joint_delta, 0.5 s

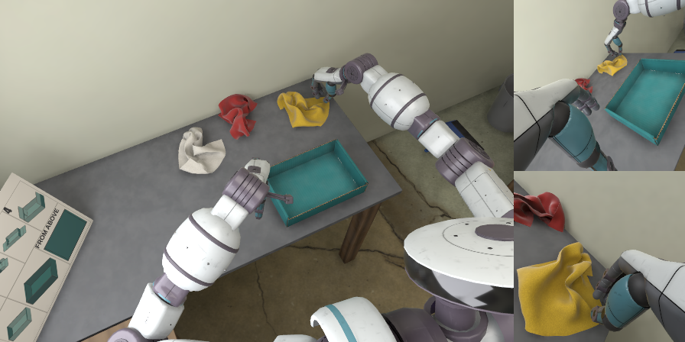R joints 90 20 -47 52 54 -55 -8, 1014 -157 780, 3 1 -100, 90 44 3, 14, tips 21 41 153, 30 75 155, 6 75 154. L joints 65 58 -30 135 54 -85 35, 598 216 953, 0 1 -100, -94 34 0, 111, tips 21 8 154, 30 -123 154, 6 -124 154. Torso joints 402. Base. Camera 47 354 2007, 51 -12 -85, -29 -96 -4

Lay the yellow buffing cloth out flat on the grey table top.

R492495500494496511498528t500486500i500514500m500514500 L500500500500500500500501t500500500i500500501m500500500 B500500500
